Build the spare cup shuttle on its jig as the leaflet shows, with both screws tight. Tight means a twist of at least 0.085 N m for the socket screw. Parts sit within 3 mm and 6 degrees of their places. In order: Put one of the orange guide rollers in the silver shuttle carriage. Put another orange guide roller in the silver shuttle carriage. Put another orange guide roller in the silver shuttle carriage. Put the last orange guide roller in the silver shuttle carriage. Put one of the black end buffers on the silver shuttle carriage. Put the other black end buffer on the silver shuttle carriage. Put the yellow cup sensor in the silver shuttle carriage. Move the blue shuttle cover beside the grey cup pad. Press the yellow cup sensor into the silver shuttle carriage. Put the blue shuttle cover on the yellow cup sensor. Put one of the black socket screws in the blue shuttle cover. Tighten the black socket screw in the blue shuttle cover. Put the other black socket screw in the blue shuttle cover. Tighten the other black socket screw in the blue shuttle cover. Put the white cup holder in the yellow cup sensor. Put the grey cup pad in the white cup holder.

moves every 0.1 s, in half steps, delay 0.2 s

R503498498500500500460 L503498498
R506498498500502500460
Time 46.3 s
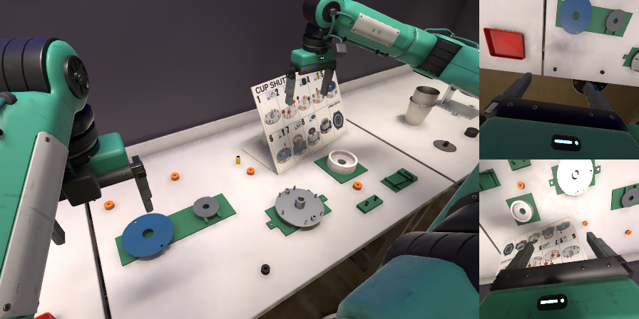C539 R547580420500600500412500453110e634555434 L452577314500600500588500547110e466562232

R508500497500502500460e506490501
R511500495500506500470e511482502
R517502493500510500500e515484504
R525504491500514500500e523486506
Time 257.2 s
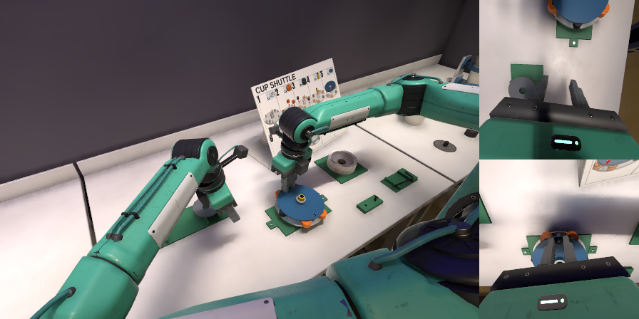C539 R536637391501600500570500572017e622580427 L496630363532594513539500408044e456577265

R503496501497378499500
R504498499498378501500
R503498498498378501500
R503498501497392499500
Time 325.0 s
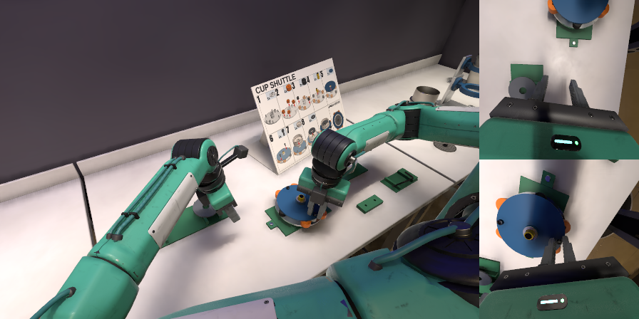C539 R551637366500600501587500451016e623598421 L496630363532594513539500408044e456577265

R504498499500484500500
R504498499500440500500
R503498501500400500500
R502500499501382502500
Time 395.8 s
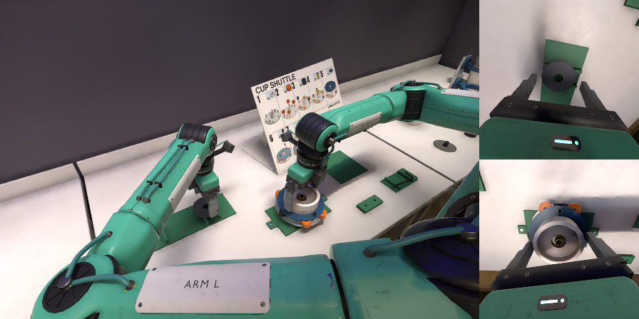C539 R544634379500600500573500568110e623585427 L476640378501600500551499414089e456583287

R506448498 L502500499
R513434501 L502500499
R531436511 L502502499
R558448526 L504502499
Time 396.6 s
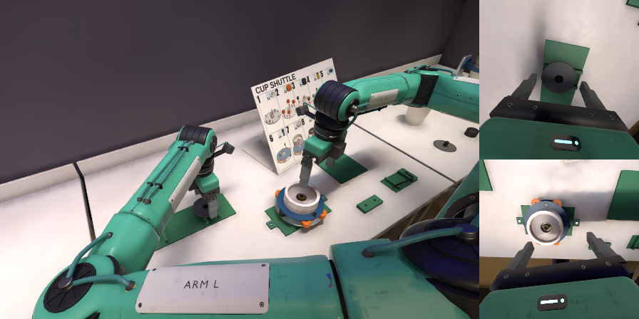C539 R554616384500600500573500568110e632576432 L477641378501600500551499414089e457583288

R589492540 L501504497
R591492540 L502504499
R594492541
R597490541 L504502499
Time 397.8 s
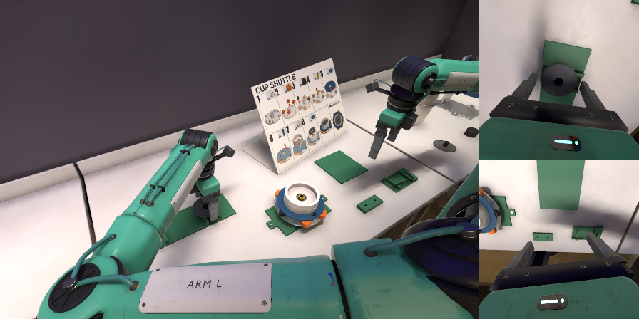C539 R604612406500600500573500568110e692571434 L477644379501600500551499414089e457584287

hold
hold
hold
L502498499500500500494
hold
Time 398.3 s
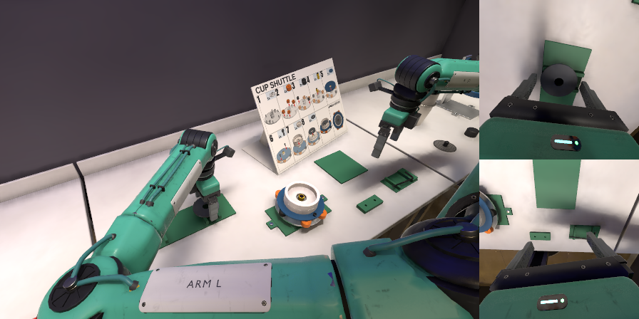C539 R606612407500600500573500568110e694571433 L477644379501600500551499414089e457584287

L502500499
L502500499501500502494
hold
L502498496500500500494
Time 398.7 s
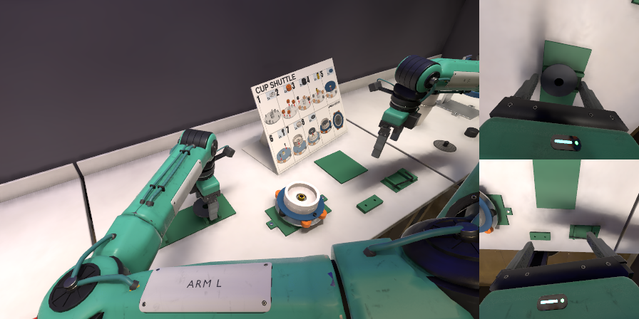C539 R606612407500600500573500568110e694571433 L477644379501600500551499414083e457585288

hold
L502498499
hold
L502498499500500500494
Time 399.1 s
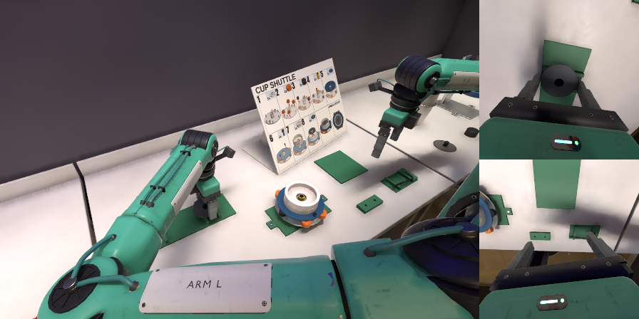C539 R606612407500600500573500568110e694571433 L477644378500600500551500414075e457585287

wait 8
L502494499
L502490499
L500486500
L502484499
L502484499
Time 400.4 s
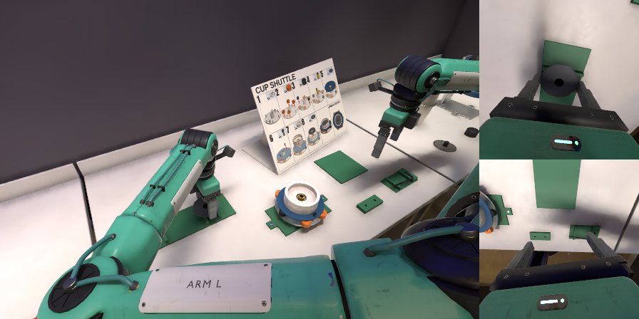C539 R606612407500600500573500568110e694571433 L477643378500600500551500414075e457584287

L502488499
hold
hold
hold
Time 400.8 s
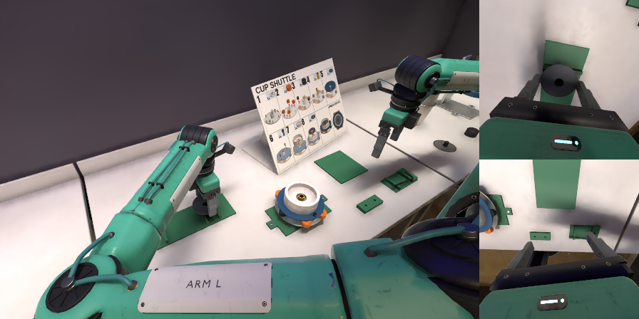C539 R606612407500600500573500568110e694571433 L477641378500600500551500414075e457584287

L502494499
L504492499
L509488499e498492504
L513482498
L516474499
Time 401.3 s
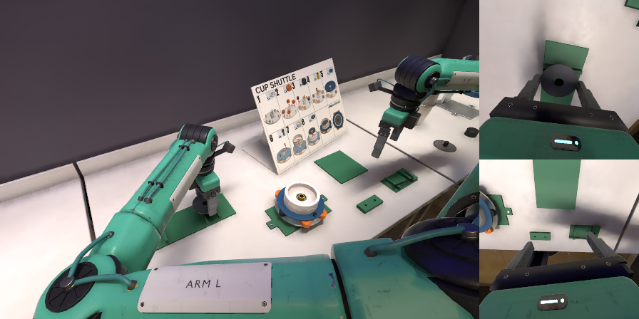C539 R606612407500600500573500568110e694571433 L477640379500600500551500414075e457583288

L519468500
L523462499
L527458497
L534456497
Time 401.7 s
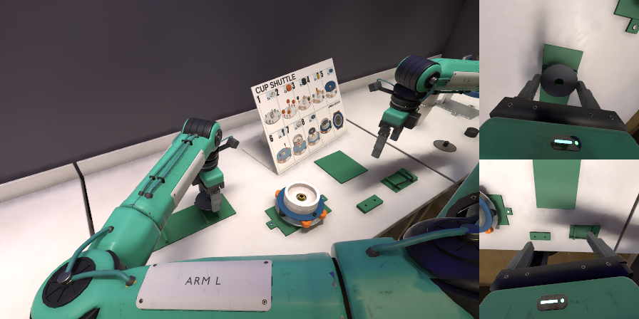C539 R606612407500600500573500568110e694571433 L480635379500600500551500414075e456581288

L541454497
L551460497
L558472497
L567482499
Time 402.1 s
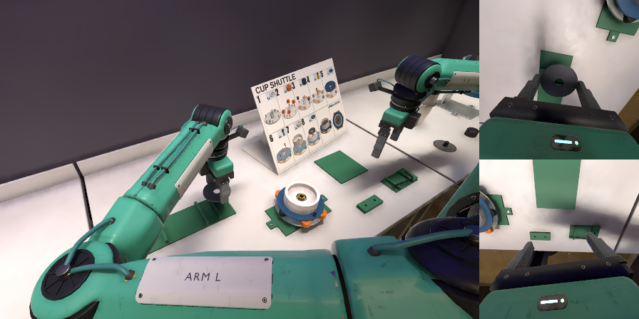C539 R606612407500600500573500568110e694571433 L486626378500600500551500414075e456579291

L569490500
L569494500
L568498501
L567498499e509504539
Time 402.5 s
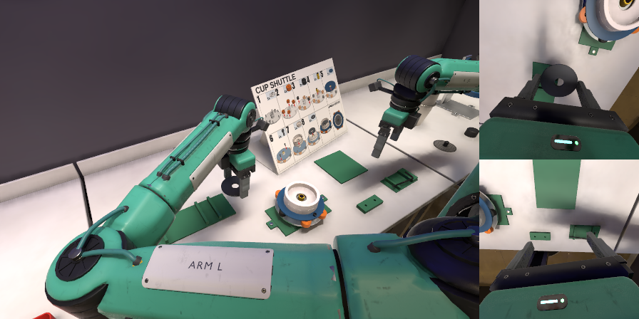C539 R606612407500600500573500568110e694571433 L500622378500600500551500414075e457580297

L567498496
L568496498
L569496500
L569494500
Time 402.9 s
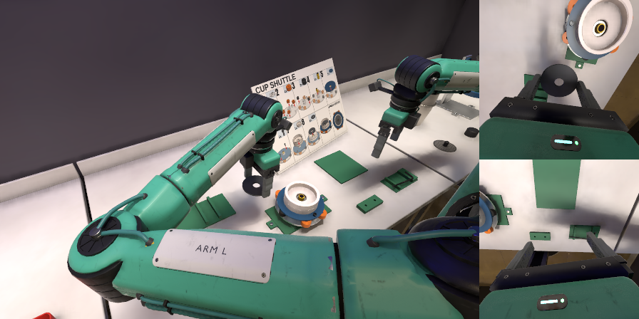C539 R606612407500600500573500568110e694571433 L514622378500600500551500414075e459582305

L567494499
L564496499e515486548
L562498500e514480546
L557502499e519496543
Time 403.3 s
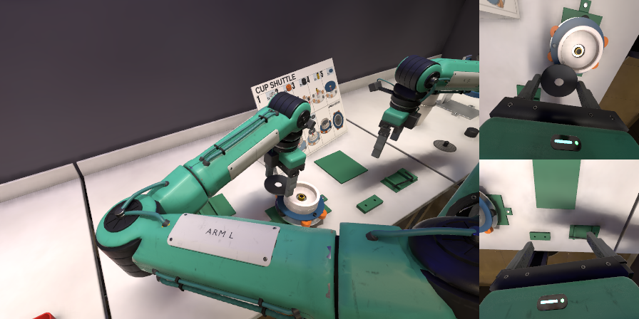C539 R606612407500600500573500568110e694571433 L528621379500600500551500414075e463584315

L548508497e517510532
L536516496
L525520498
L515522497
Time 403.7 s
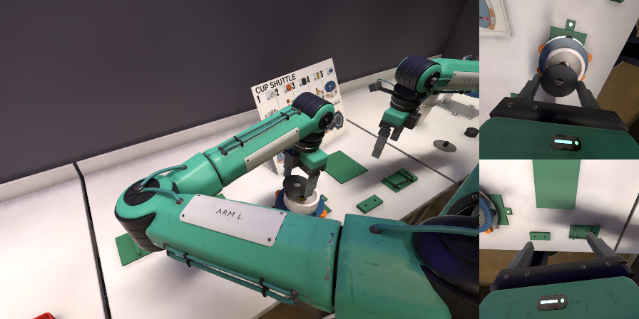C539 R606612407500600500573500568110e694571433 L540622379500600500551500414075e467582324

L506518498
L503512498
L502506496
L501502497
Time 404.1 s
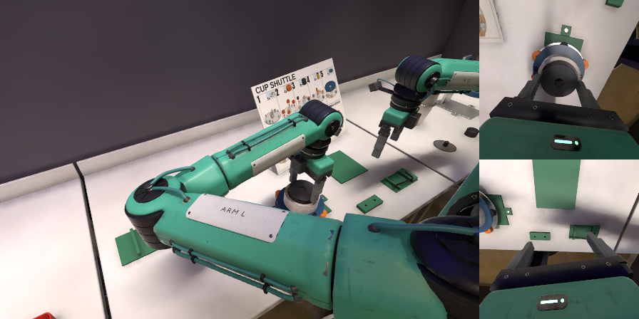C539 R606612407500600500573500568110e694571433 L544627379500600500551500414075e468585326

hold
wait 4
L499500498
hold
hold
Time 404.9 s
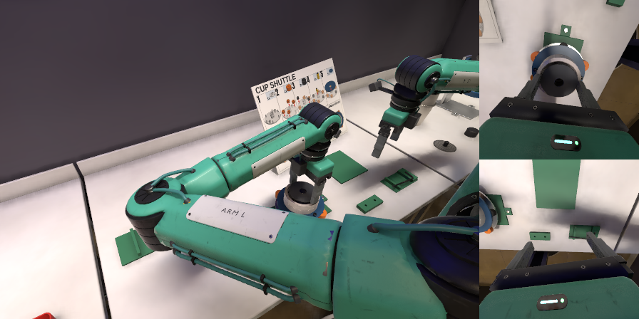C539 R606612407500600500573500568110e694571433 L544628378500600500551500414075e469586326

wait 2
L502500499
hold
L502500499
L502500499
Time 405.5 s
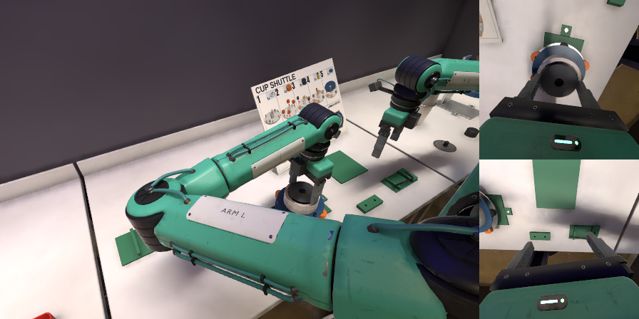C539 R606612407500600500573500568110e694571433 L544628379500600500551500414075e468586326

L502502499
hold
L499502498
hold
L501502497
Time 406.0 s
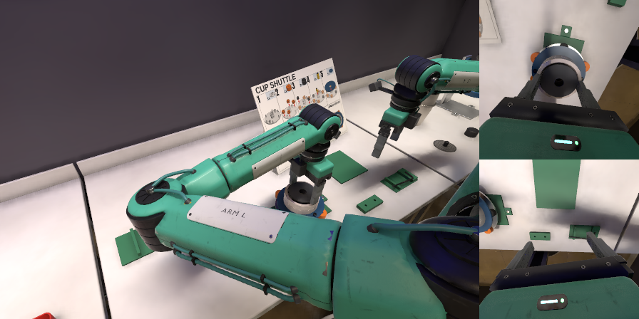C539 R606612407500600500573500568110e694571433 L544629379500600500551500414075e469586326

hold
hold
L501500497500500500514
L501500497500500500510
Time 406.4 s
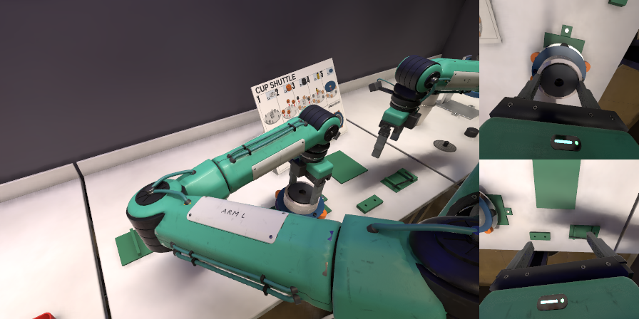C539 R606612407500600500573500568110e694571433 L544629379500600500551500414075e469587326

hold
hold
hold
hold
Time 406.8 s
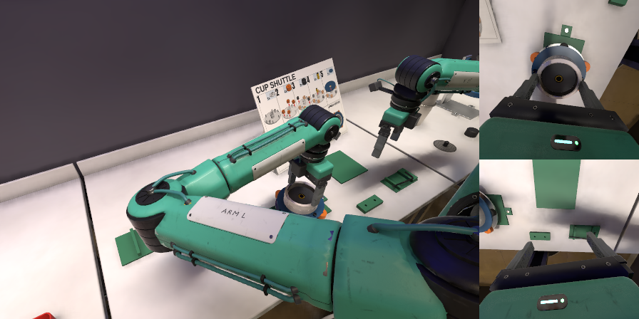C539 R606612407500600500573500568110e694571433 L544629379500600500551500414085e469587326

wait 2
L501496497500500500494
L502494499
L500494500502500499494
hold
L501498497500500500494
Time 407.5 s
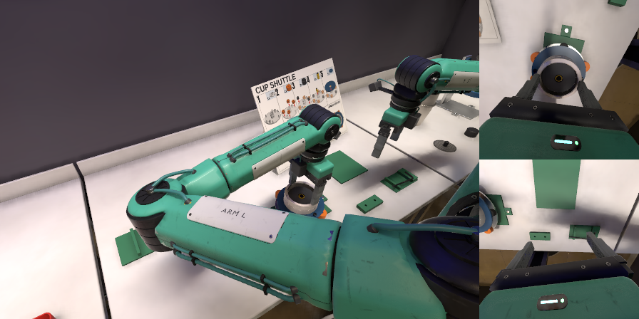C539 R606612407500600500573500568110e694571433 L544629379500600500551500414073e469586326

hold
L501500497500500500494
hold
L501498497500500500494
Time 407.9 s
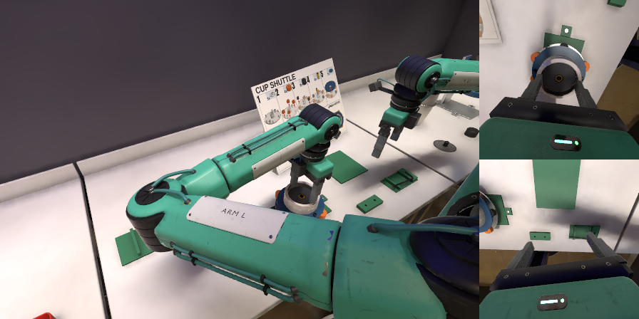C539 R606612407500600500573500568110e694571433 L544629379500600500551500414061e469586326

hold
L500498500500500500494
hold
L501498497500500500494
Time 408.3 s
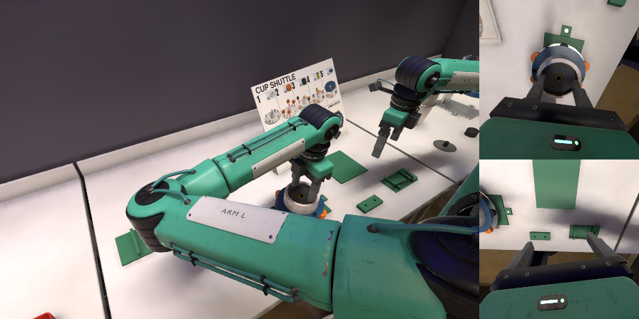C539 R606612407500600500573500568110e694571433 L544629379500600500551500414049e469586326

L501498497
L501498497500500500494
hold
hold
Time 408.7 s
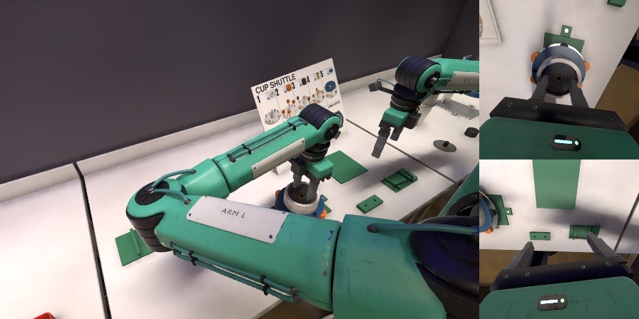C539 R606612407500600500573500568110e694571433 L544629379500600500551500414037e469586326

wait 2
L501500497
hold
L501504497
L500506500
L500508500
L501508497
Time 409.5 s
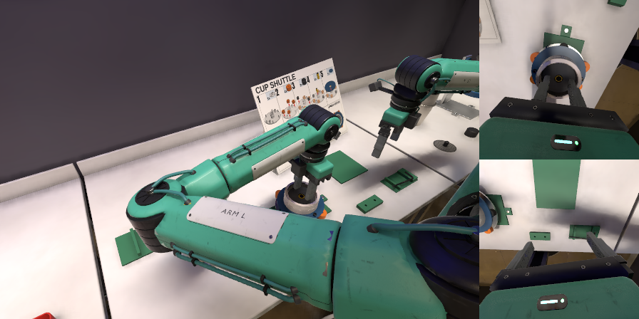C539 R606612407500600500573500568110e694571433 L544629379501600500551500414037e469587325

L501508497
L501506497
L501506497
L499504498
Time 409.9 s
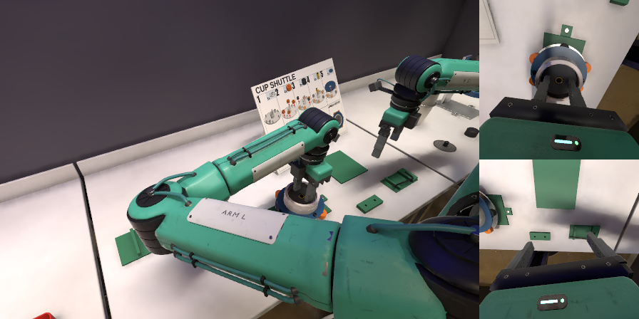C539 R606612407500600500573500568110e694571433 L544631379501600500551500414037e469588325

L499504498
L499504498
L501504497
L501506497
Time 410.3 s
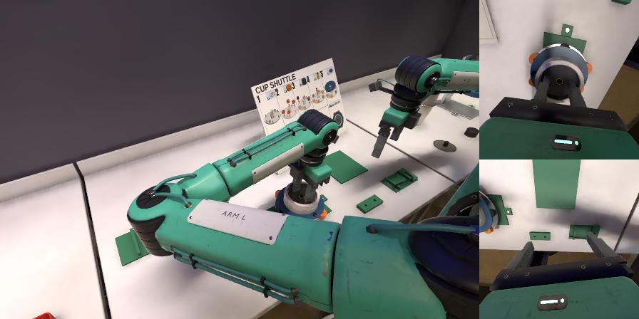C539 R606612407500600500573500568110e694571433 L544632379501600500551500414037e469588325

L501508497
L501510497
hold
L501512497
L501514497
hold
L501500497
hold
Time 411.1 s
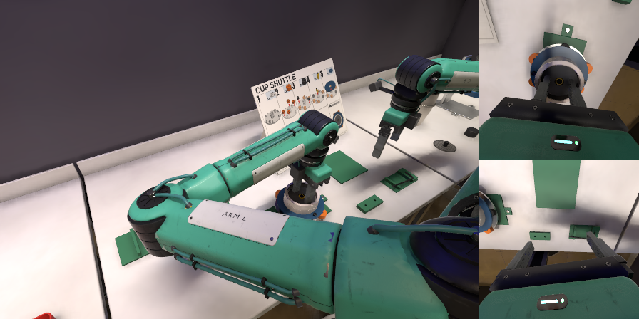C539 R606612407500600500573500568110e694571433 L544632379500600500551500414037e469588325

hold
L501500497
hold
hold
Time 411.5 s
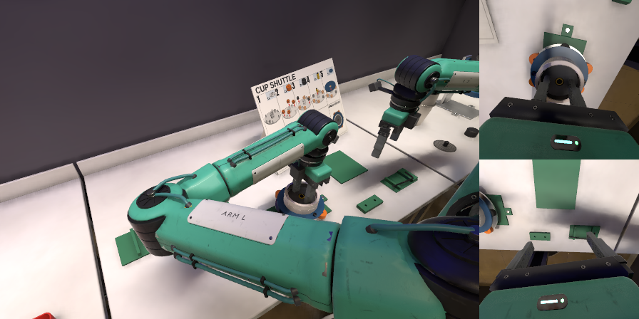C539 R606612407500600500573500568110e694571433 L544632379500600500551500414037e469588325

L502478496
L502456496
L502444499
L500446500
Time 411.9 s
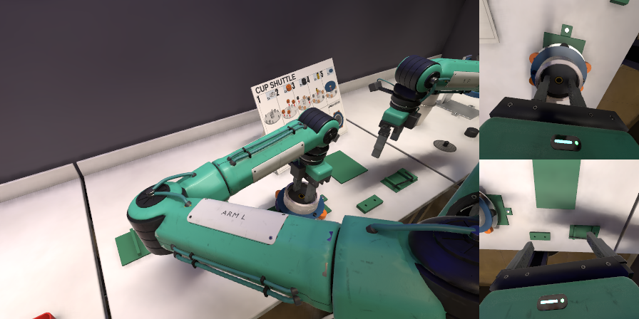C539 R606612407500600500573500568110e694571433 L544631379501600500551500414037e469588325

L501466497
hold
hold
hold
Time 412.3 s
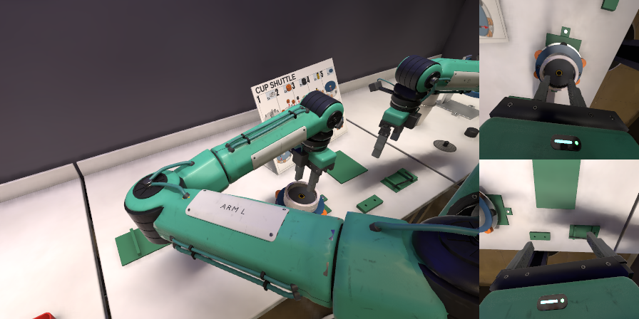C539 R606612407500600500573500568110e694571433 L544621379500600500551500414037e468583327

hold
L496492498500500500540e497488499
L492482496500500500540e489472495
L487468492502500499540e483456489
L480460484500500500540e482458483
L461456473
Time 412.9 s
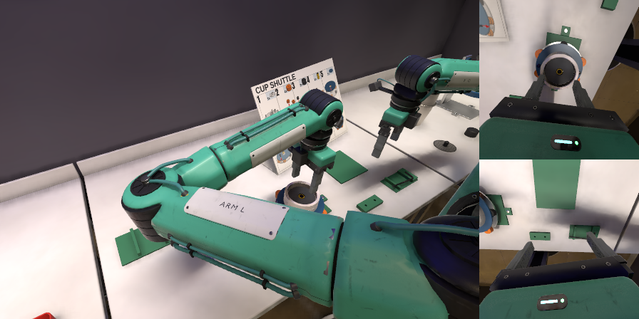C539 R606612407500600500573500568110e694571433 L543620379501600500551499414069e467580327

L441460462
L429474454
L421488449
L418494449
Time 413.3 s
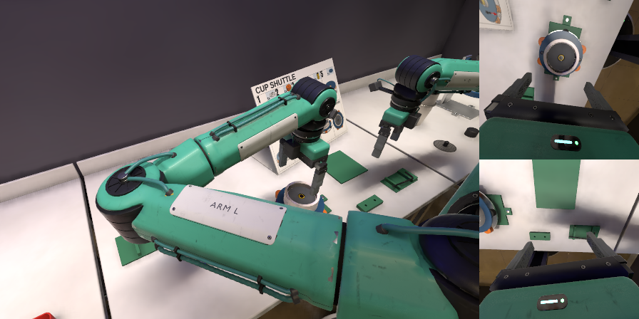C539 R606612407500600500573500568110e694571433 L535611374501600500551500414109e462573318

L419496450
L421496449
L422496451
L423496453
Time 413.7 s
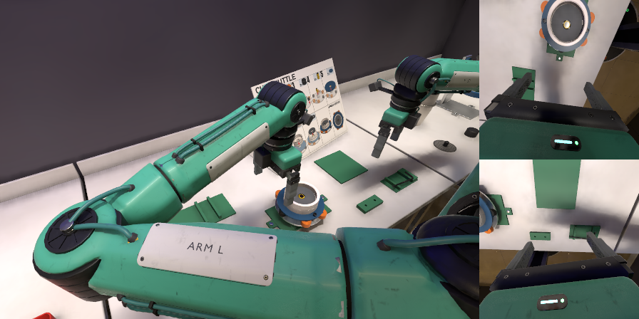C539 R606612407500600500573500568110e694571433 L518609363501600500551499414109e455570296

L427496455
L439498459
L451498465
L466500474501500502500
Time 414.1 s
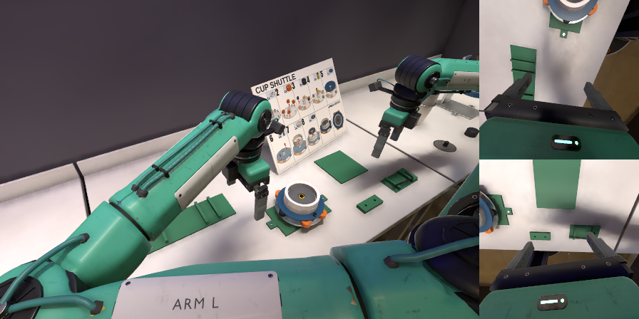C539 R606612407500600500573500568110e694571433 L501609354501600500551499414109e454567275

L482500483
L494498492
hold
hold
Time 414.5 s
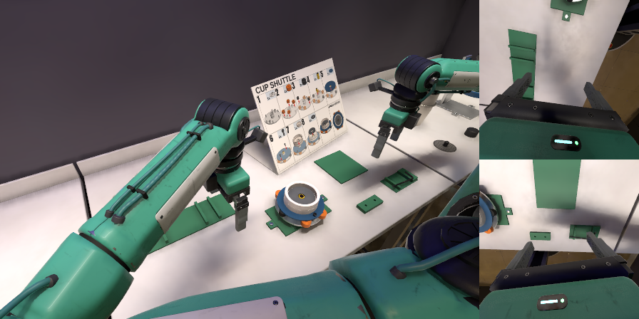C539 R606612407500600500573500568110e694571433 L493609348501600500551500414109e455565264

hold
hold
hold
L504500499
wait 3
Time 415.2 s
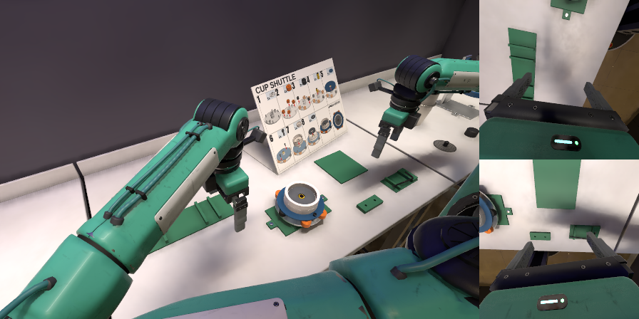C539 R606612407500600500573500568110e694571433 L493609348500600500551500414109e455565264

hold
hold
hold
hold
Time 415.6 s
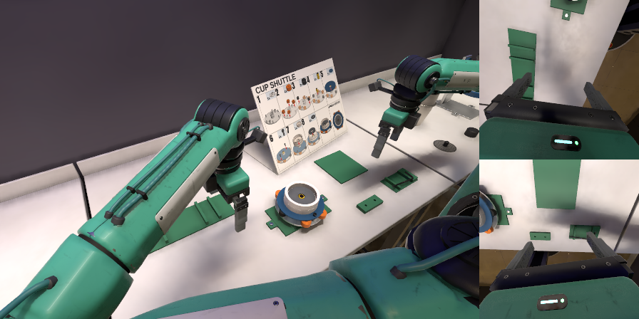C539 R606612407500600500573500568110e694571433 L493609348500600500551500414109e455565264

hold
hold
hold
hold
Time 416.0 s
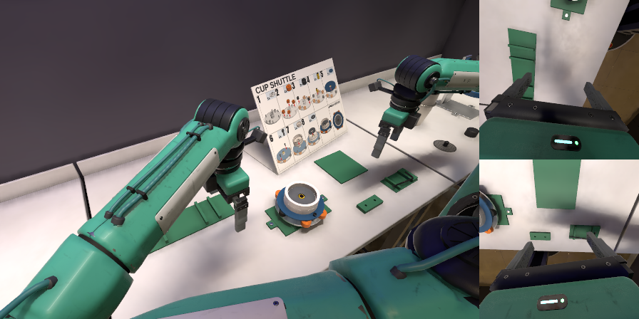C539 R606612407500600500573500568110e694571433 L493609348500600500551500414109e455565264

done
